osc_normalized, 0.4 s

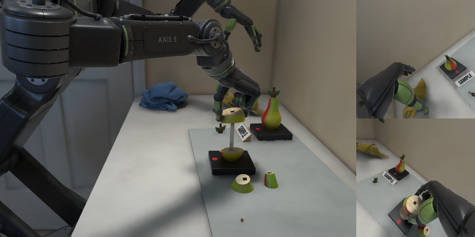R 489 -202 143, -8 25 -97, 93 37 2, 34, tips 15 14 124, 15 80 125, 6 45 63, -10 42 56, -22 42 51. L 548 155 251, 0 0 -100, -100 0 0, 96, tips 15 12 123, 21 -106 124, 4 -106 125, -13 -107 122, -28 -104 102. Base. Camera 391 -930 382, -4 95 -32, 100 4 -1

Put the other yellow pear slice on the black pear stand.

[0.003, -0.001, -0.117, 0.000, 0.000, 0.000, 0.61, 0.000, 0.000, 0.000, 0.000, 0.000, 0.000, 0.000, 0.000, 0.000, 0.000, 0.000, 0.000, 0.000, 0.000, 0.000, 0.000, 0.000, 0.000, 0.000, 0.000, 0.000, -1.00, 0.000, 0.000, 0.000, 0.000, 0.000, 0.000, 0.000, 0.000, 0.000, 0.000, 0.000, 0.000, 0.000, 0.000, 0.000, 0.000, 0.000, 0.000]
